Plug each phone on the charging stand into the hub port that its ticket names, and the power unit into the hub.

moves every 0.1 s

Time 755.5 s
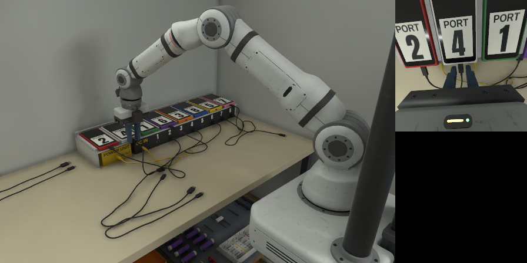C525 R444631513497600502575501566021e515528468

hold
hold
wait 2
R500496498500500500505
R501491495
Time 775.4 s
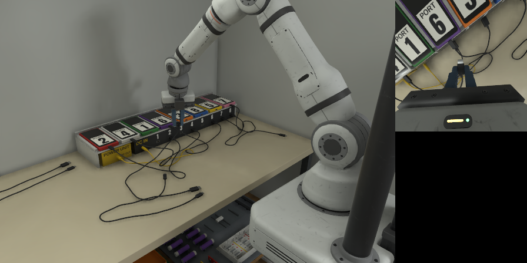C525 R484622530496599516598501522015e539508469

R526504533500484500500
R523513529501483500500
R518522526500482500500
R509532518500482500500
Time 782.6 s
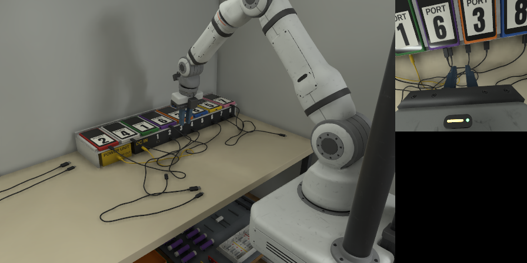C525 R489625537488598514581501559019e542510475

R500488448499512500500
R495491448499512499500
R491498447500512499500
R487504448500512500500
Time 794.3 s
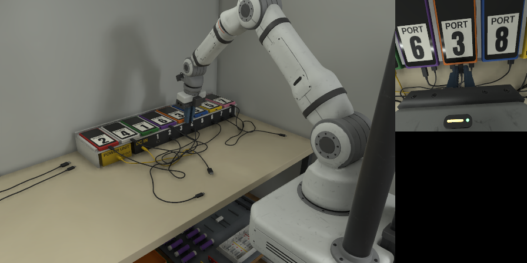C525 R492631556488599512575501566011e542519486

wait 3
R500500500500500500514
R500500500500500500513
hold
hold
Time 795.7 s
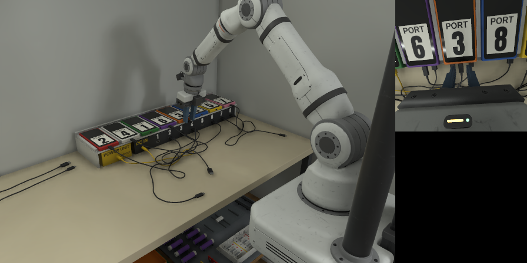C525 R492629556488599512575501566025e543518485

R506486489500490500500
R505490485500485500500
R505494484500482500500
R504498484500480500500
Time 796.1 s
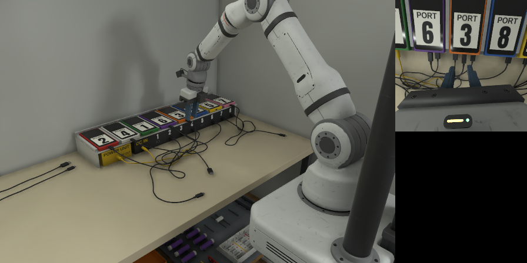C525 R494625551486598510561501579028e545513482

R503499484500480500500
R503499484500480500500
R504499484500480500500
R504499484500481500500
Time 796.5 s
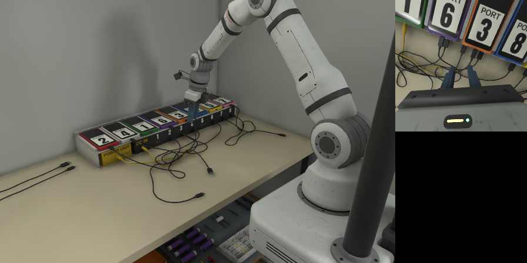C525 R496625544484598506537500593028e547510479

R504499485499481500500
R504499485499481500500
R504499485500480500500
R504499484500480500500
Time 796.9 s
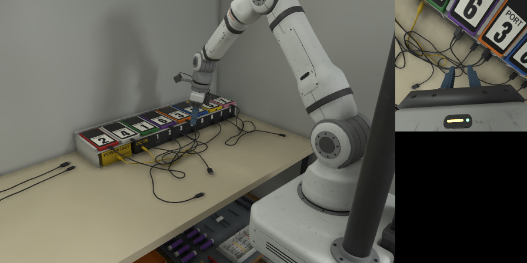C525 R497625539483598502515501599028e549508477

R504499483500480500500
R503499484500481500500
R503500484500481500500
R504499484500481500500
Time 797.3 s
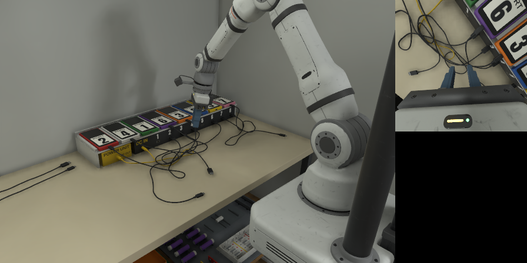C525 R498624532483598497484500599028e549506475

R505500484499480500500
R505499485500480500500
R505500485500481500500
R504500485500481500500
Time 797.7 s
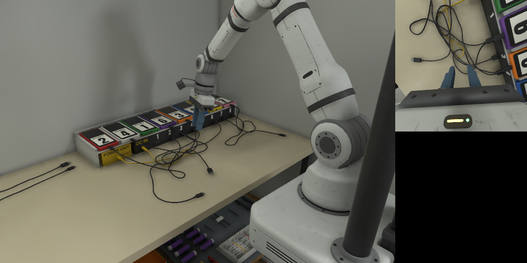C525 R500624525484598492458501591028e550505473

R503500485500481500500
R503500484500480499500
R504500483500480499500
R504500484500480500500
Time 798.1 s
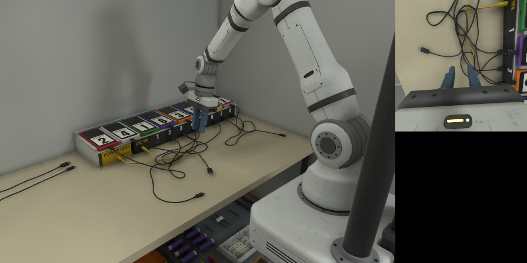C525 R502624520487599489437501578028e550503471

R505499484499481500500
R505499485499481500500
R505499484500481500500
R505500484500481500500
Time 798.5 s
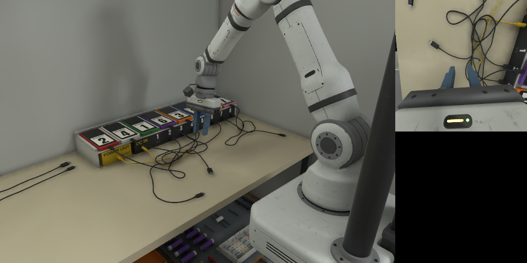C525 R503624513491598485419501558028e550502469

R506499484500480500500
R506500484500480500500
R506501483500481500500
R505503483500481500500
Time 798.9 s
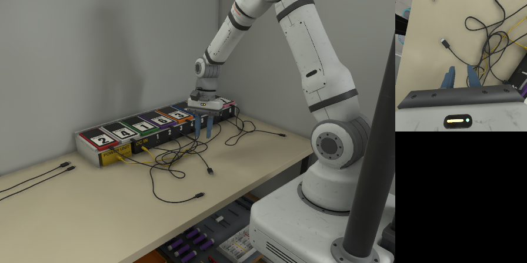C525 R506624507495599484406501534028e551500466

R504506482500480500500
R505510480500480500500
R507513478500481500500
R508518477500481500500
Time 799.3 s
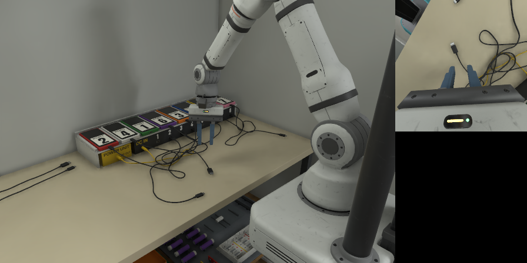C525 R508627499500599483400501507028e549500464

R508522477500481500500
R507526479500483500500
R506526482500485500500
R504522489500491500500
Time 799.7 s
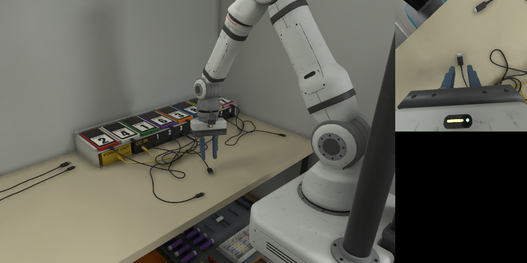C525 R511638490504599484402501480028e545502464

R501515496
R500508500
hold
hold
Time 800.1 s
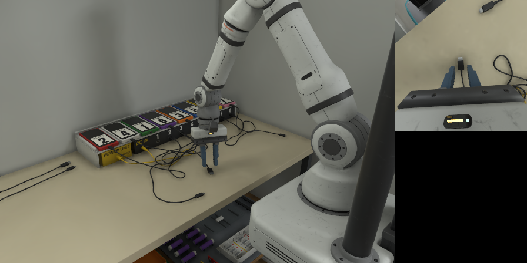C525 R511642489505599484403501477028e543504466

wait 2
R499500500
R499501500
R500503499
R501504499
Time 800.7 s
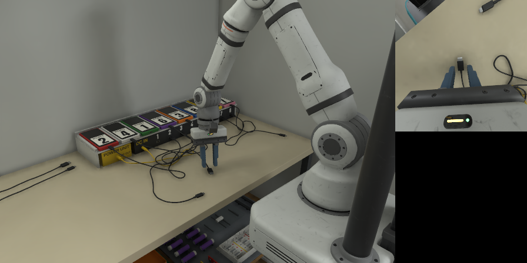C525 R511643489505599484403501477028e542504466

R501505499
R501506499
R500507499
R500506498
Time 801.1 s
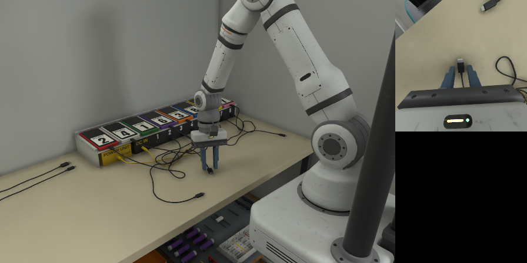C525 R511645488505599484403501477028e541506467

R500506499
R500505499
hold
R500501500
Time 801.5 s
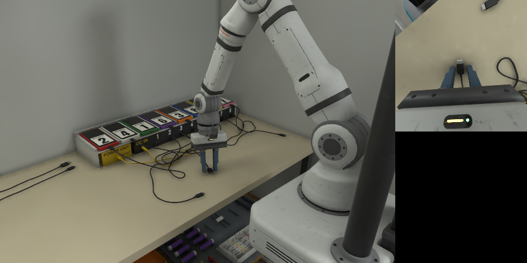C525 R511647488505599484403501477028e540507468

hold
hold
R500500500500499500472
hold
hold
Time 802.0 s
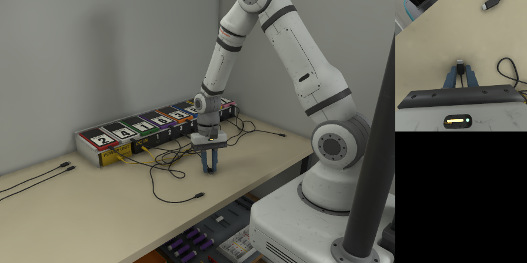C525 R511647488505599484403501476021e540507468

hold
hold
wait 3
R500495500500502500500
R500490500500504500500
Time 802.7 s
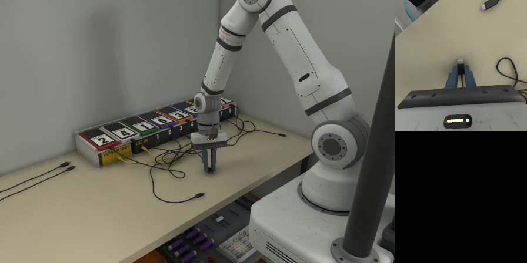C525 R511646488505599484402501478015e540507468

R501481502500507500500
R503475504499509500500
R505473509499514500500
R507477513500517500500
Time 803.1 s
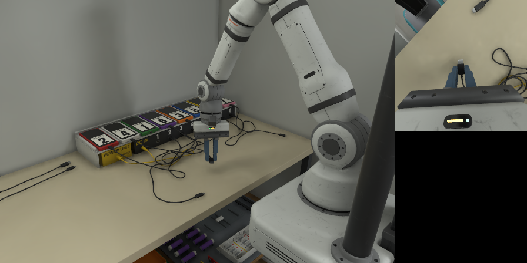C525 R513637490502598483400501493015e546502465

R508483516500519499500
R508488518500519499500
R508492520500519500500
R508494522500519500500
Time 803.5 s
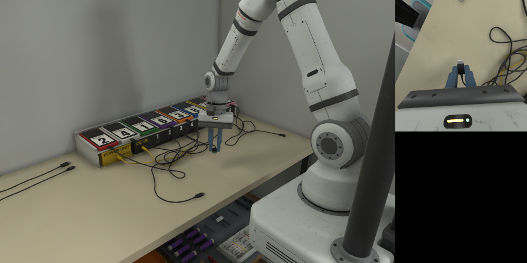C525 R516632498497598483402501519015e552500465

R509495522500520500500
R510496522500520500500
R510496521501519500500
R510495520501519500500
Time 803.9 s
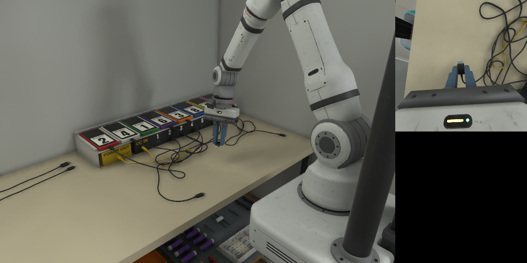C525 R520630506493598484411501545015e556500468

R509495520500519500500
R509496520500519500500
R508497521500519499500
R506497521500519500500
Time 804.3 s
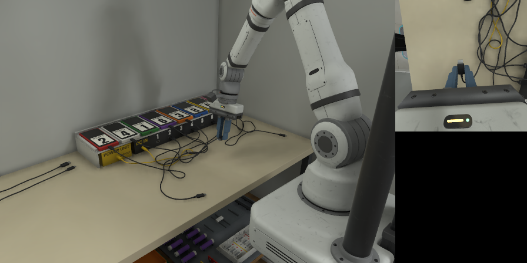C525 R523629515489598486426501567015e559500470

R506497522500520500500
R505498523501520500500
R504498522501519500500
R502498521500519500500
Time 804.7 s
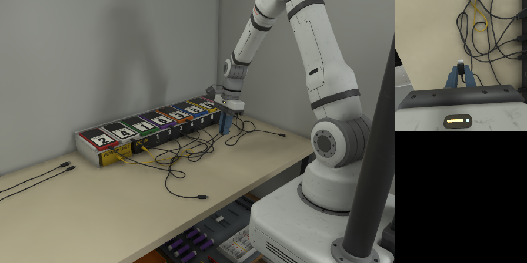C525 R525628523486598490447501585015e561501473

R501499523500519500500
R500499525500519500500
R500500525500519500500
R500500524500520500500
